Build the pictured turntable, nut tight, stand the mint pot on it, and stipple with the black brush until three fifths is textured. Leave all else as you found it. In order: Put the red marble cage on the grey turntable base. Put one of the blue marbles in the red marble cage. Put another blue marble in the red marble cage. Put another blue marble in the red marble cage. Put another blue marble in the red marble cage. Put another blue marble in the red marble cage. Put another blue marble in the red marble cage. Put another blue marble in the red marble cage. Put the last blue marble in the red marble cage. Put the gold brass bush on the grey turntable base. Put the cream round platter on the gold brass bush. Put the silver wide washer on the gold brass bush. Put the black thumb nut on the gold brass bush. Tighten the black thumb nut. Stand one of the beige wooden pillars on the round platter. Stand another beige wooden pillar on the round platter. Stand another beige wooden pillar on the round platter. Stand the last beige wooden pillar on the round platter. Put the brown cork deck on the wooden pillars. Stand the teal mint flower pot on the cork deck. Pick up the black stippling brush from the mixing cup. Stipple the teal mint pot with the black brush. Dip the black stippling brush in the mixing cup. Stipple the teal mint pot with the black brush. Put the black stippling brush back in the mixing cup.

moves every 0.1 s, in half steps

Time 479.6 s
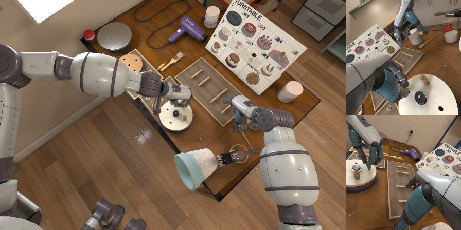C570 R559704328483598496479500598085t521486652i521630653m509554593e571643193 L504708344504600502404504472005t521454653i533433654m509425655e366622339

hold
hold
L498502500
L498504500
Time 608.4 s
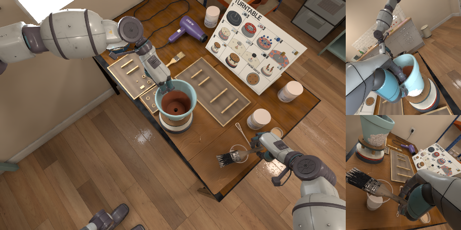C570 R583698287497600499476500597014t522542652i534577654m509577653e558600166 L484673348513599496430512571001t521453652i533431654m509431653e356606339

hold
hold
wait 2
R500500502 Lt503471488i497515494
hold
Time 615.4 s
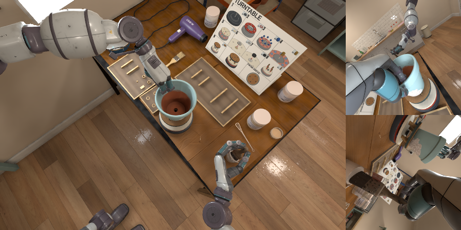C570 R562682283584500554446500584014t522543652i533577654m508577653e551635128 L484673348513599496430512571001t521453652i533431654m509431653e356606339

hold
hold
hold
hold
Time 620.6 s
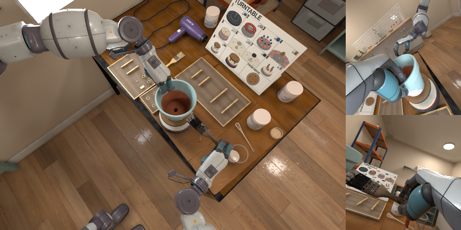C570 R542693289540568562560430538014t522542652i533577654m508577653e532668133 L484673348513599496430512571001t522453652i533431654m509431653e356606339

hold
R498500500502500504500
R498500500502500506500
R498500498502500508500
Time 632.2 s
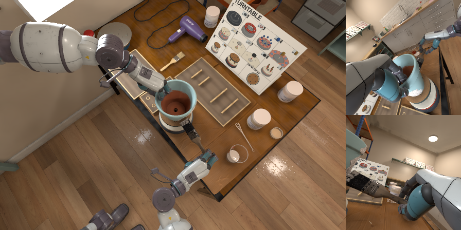C570 R528704281547569555572434521014t522543652i533576654m509577653e516684135 L479673340513599503405512529001t522453653i534432654m509432654e338601336

R470464483500516500500
R476478495500512500500
R486488508
R490496516
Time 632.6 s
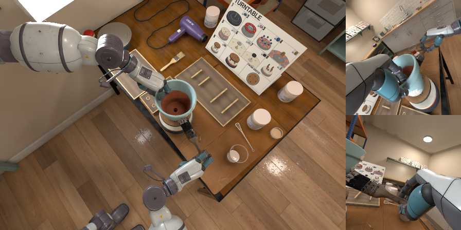C570 R524700280551569552573434516014t522543652i533576654m509577653e513687138 L479673340513599503405512530001t522453653i534432654m509432654e338600336

R492496516
hold
R498498502
R506502488
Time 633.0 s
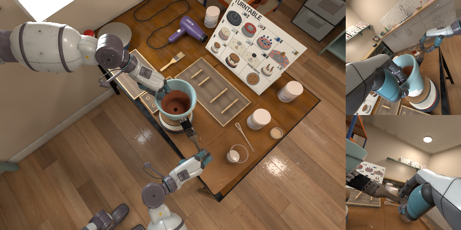C570 R523699282551569551573434516014t521543652i533576654m509576653e512688140 L479673340513599503405512529001t522454653i534432654m509432654e338600336

R513502478e513488476
R515490478500498500500
R512474488
R506466496500498500500
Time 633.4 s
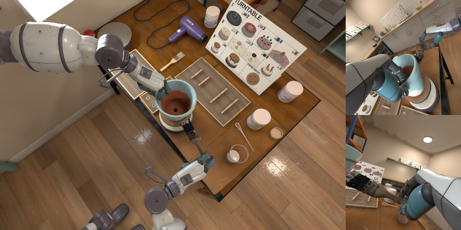C570 R526696278551569552573434516014t522543652i533576654m509577653e515686136 L479673340513599503405512529001t522453653i534432654m509432654e338600336

R504466498500498500500
R500476506
R494488512
R492496516e502500518
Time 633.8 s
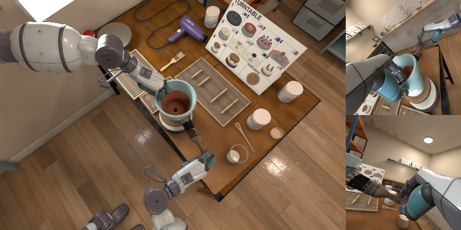C570 R525693280550569552573434517014t522543652i533576654m509577653e515685137 L479673340513599503405512529001t522453653i534432654m509432654e338600336

R494496514
hold
R498500502
R506502488
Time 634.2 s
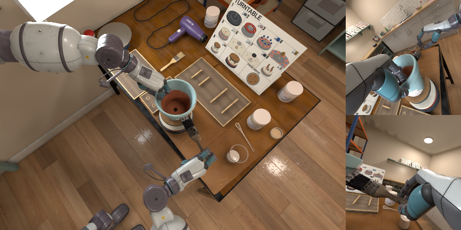C570 R525692281550569552573434517014t522543652i533576654m509576653e516685139 L479673340513599503405512529001t522454653i534432654m509432654e338600336

R511498476500498500500
R517472472494498496500
R517438478486498492500e534470493
R512416488482498490500
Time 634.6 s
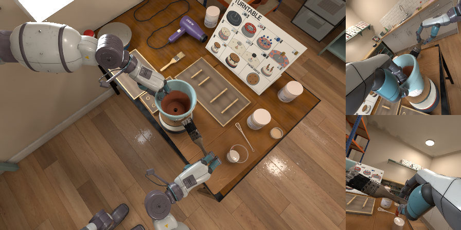C570 R528684276552570549570432522014t522543652i533576654m509577653e519682135 L479673340513599503405512529001t522453653i534432654m509432654e338600336

R508420498482498490500e537468525
R500448508488498494500
R496478514
R490496516
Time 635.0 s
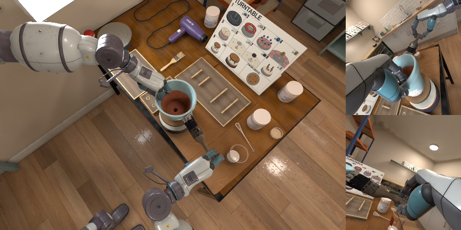C570 R528676277554572544568432528014t522543652i533576654m509576653e524678140 L479673340513599503405512529001t522453653i534432654m509432654e338600336

R492498514
R494498508
R498500502
R506500490500500500500
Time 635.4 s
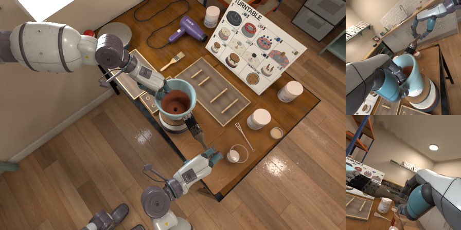C570 R527675278554572544568432527014t522543652i533576654m509576653e523679142 L479673340513599503405512529001t522454653i534432654m509432654e338600336

R513502478
R515502472
R513502476e511488472
R508502486
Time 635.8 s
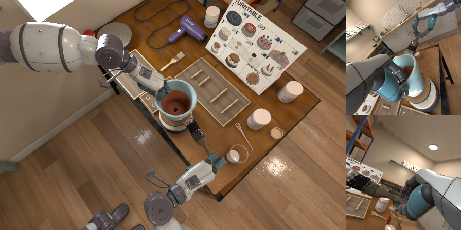C570 R530676273554572544568432528014t522543652i533576654m509576653e525677136 L479673340513599503405512529001t522454653i534432654m509432654e338601336

hold
hold
hold
hold
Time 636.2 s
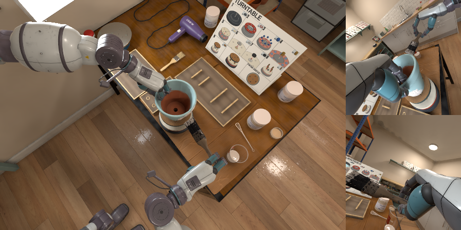C570 R530676273554572544568432528014t522543652i533576654m509576653e525677136 L479673340513599503405512529001t522454653i534432654m509432654e338601336

R504500494 L500504500t501482494i498509497m499507497
R508500486 Lt500496499i500502499m500502499
R515498478498500498500 Lt500501500i500499500m500499500
R523494475496498494500 Lt500499500i500500499m500501500
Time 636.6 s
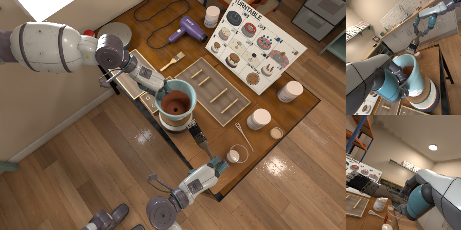C570 R532676270555571543567431528014t522543652i533576654m509576653e526676133 L479673340514599503405512529004t522455653i534430654m509431654e338601336

R536484481492494486500 L500502500t500499500i499500500m500500499
R544476491486490480500e537452473 L500500500500502500500t500500499i500499500m500500499
R548468499481488476500 L502500506500508500500t500502499i500497500m500497499
R548464503481486474500 L504500512500516500500t500506499i500492500m500492500
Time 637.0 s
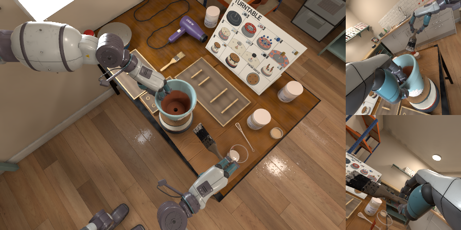C570 R540671268561568540557427538014t522543652i533576654m509576653e532667128 L479673340514599502406512532007t522456653i534429654m509429653e338601336

R546464505479486472500 L504502514498520500500t500511500i500488500m500487501
R546462505479486472500 L504498514498524500500t500512500i500488500m500487501
R542464507481486472500e536446487 L506498516498526500500t500508500m500492500
R538466507481486472500 L508502518498526502500t500503500m500497500
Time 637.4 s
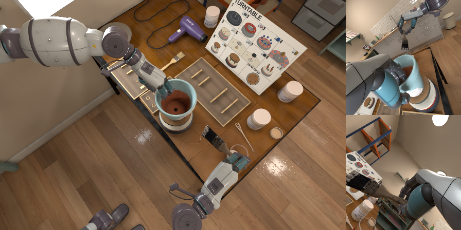C570 R550663269571560537535424555014t522543652i533576654m509576653e539658124 L480673343514599499413513548032t522468653i534416654m509415654e343603337

R536468509479486472500 L510502518498528502500
R534468513479486474500 L512498518500530502500i500500501e546504507
R530470513481486474500 L512498518500530502500
R526470513481486474500 L514500518498532502500
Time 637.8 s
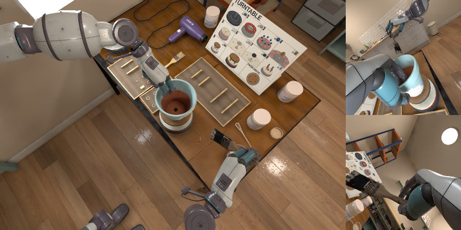C570 R557657272578552536518428567014t522543652i533576654m509576653e544648123 L482672346513599496423512563033t522469653i534415655m509415654e351605339

R524474511479486472500 L514502518498532502500
R522474513479486472500e520458496 L514500518498532500500
R518476512481486472500 L516498518498532502500
R514480512481486474500 L516500516498534502500
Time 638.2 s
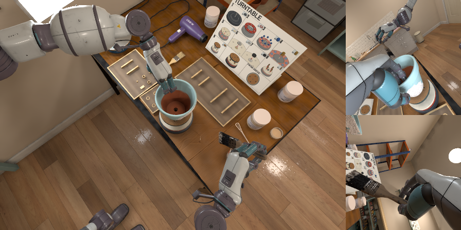C570 R561651274584541536497437577014t522543652i533576654m509576653e548641122 L485673350511599491439514578032t522468653i534415655m509415654e363607339

R512484510479486474500 L520500514500534502500
R510486512479486474500 L520500512500534502500
R506488512479486472500e514466498 L522500509500534504500
R504490512479486472500 L522498509500532504500
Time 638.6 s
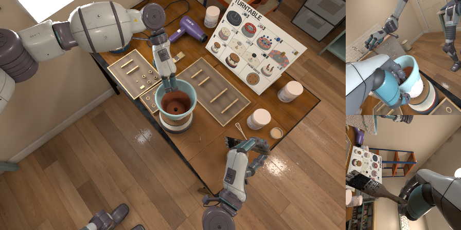C570 R564648277587529539477453585014t522543652i533576654m509576653e550635121 L489673352508599488463514592032t522468653i534415655m509415654e378609339

R502492512481486472500 L522498507500530504500
R500496512481486474500 L522498505500530504500
R496500512479486474500 L522498505502530502500
R498502512479488472500e510468504 L522498505502528502500
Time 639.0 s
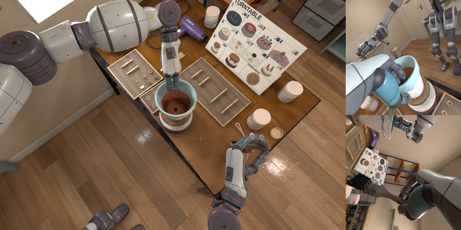C570 R563647280588518544461471588014t522543652i533576654m509576653e552630121 L493672353504599486482514597032t522468653i534415655m509415654e394609337

R496506512479486472500 L518500504502526504500
R494510510479486474500 L518502502502524504500
R494526508481488478500 L516504502502522504500
R496538506486490480500 L514500502500520502500
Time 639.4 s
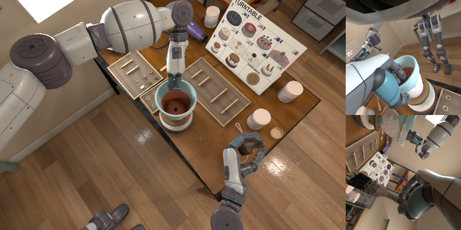C570 R563649282586509549452489587014t522543652i533576654m509576653e553625122 L496673354501599486497514599032t522468653i534415655m509415654e406608333

R498548504492494488500 L510498502
R498550502496498496500
R498542502e496516506 L500500500
R500534500 L498500500502500500500
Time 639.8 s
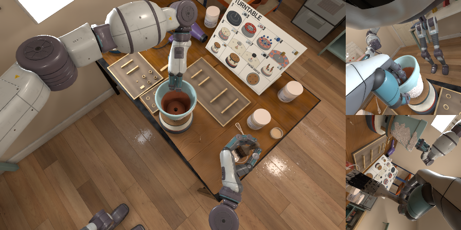C570 R562659282586507551449495586014t522543652i533576654m509576653e552629123 L497672354500599486502514599032t522468653i534415655m509415654e411608332

R500522500
R500516498
R500508498
hold
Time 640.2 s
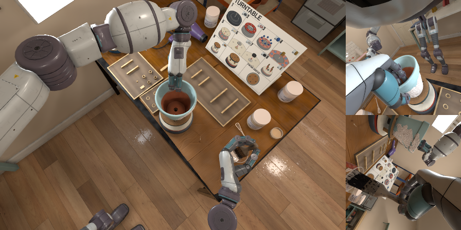C570 R562662282586507551449495586014t522543652i533576654m509576653e552630123 L497672354500599486502514599032t522468653i534415655m509415654e410608332

Rt503526490i499486496m499489496
hold
hold
hold
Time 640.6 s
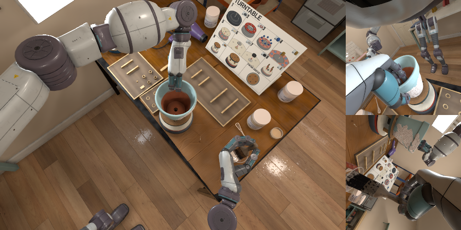C570 R562662282586507551449495586014t522543652i534576654m508577654e552630123 L497672354500599486502514599032t522468653i534415655m509415654e410608332

R500506500 Lt500499500i500503499m500501500
R500512500 L500502500t500496500i500506499m500505500
R500522502500498498500 Lt500492500i500506500m500508500
R502526502 L500502500t500496500m500505500
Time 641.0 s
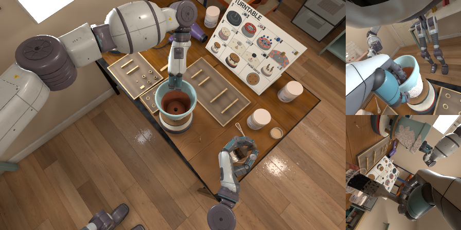C570 R562664282585506551449495586014t522543652i534576654m508577654e551632123 L497673354500599486502514599025t522465653i534420654m509419654e410608332

R500532502502498498500 Lt500497500i500504500m500505500
R498536500 Lt500497500i500505500m500505500
R500540500e494520504 Li500505500
R500542500 Lt499496500i500505500m500505500
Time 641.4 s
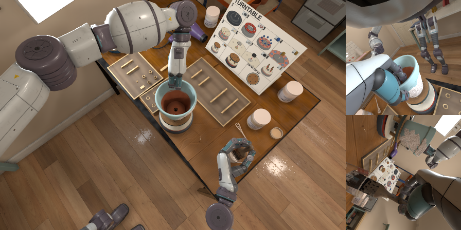C570 R563672282585505552448495585014t522543652i534576654m508577654e550636123 L497673354500599486502514599013t522460653i534426655m509426654e410608332

R500542500 Lt499496500i500506500m500505500
R500540498 Li500506500m500505500
R500532498 Lt500496500i499500500m500505500
R500524500 Lt501495499i499504499m500502499
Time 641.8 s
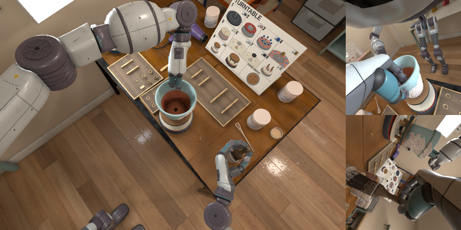C570 R563679282585505552448495585014t522543652i534576654m508577654e548641124 L497673354500599486502514599008t521458653i534429655m509430655e410608332

R500518502 Lt502484494i498509496m499507496
R500512502 Lt503475490i497514494m498511493
Lt502480493i498511496m499509495
R500500500 Li498511496m499510495
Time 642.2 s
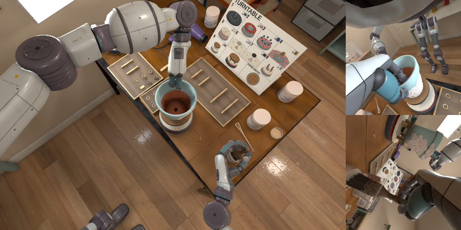C570 R563682283585505552448495585014t522543652i534576654m508577654e547642124 L497673354500599486502514599005t521456652i533430655m509430654e410608332

hold
Lm499510496
hold
hold
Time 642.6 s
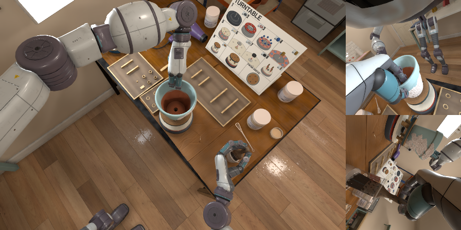C570 R563682283585505552448495585014t522543652i534576654m508577654e547642124 L497673354500599486502514599005t521456653i534430655m509430654e410608332

hold
L498500502
hold
hold
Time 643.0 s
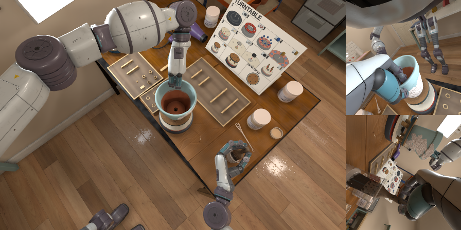C570 R563682282585505552448495585014t522543652i534576654m508577654e547642124 L497673354500599486502514599005t521456653i534430655m509431654e410608332

Lt502478492i497513495m499511494
Lt503475491i497514495m499513494
Lt503472489i497516494m499514493
R500496500
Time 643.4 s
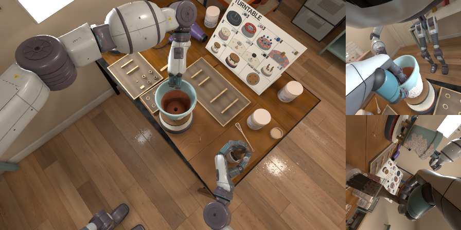C570 R563682282585505552448495585014t522543652i534576654m508577654e547642124 L497673354500599486502514599004t521456653i534430655m509431654e410608332

R500490500
R500480500
R500470500e510480498
R500460500
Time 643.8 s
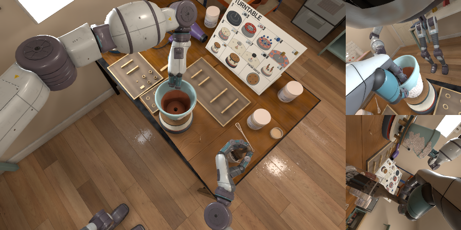C570 R563677282585505552448495585014t522543652i534576654m508577654e548640124 L497673354500599486502514599004t521456653i534430655m510431654e410608332

R502452500
R500444502
R500438502e512466498
R498436502
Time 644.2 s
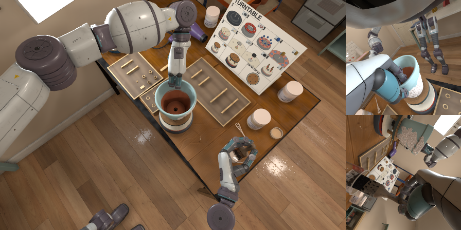C570 R563666283585505552448495585014t522543652i534576654m508577654e551635123 L497673354500599486501514599004t521456653i534430655m510431654e410608332

R498438500502500500500
R498440498502502502500e510468496
R502440498504502504500i497485494
R506444498508504512500 L496498500500496500500
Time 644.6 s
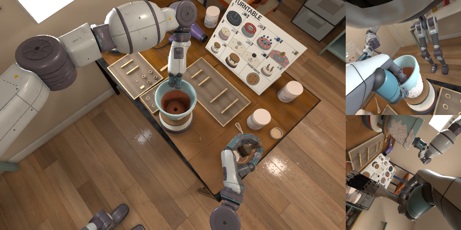C570 R563653282585506552449492586013t522543652i534576654m508576654e553628122 L497673354500599486501514599004t521456653i534431655m510431654e410608332

R510462496513506522500 L490500500500488500500
R514478496517508528500 L484498500500480500500
R516496496517508530500e496514494 L482498500500476500500
R516508496517508530500 L480500498500472500500e432496520
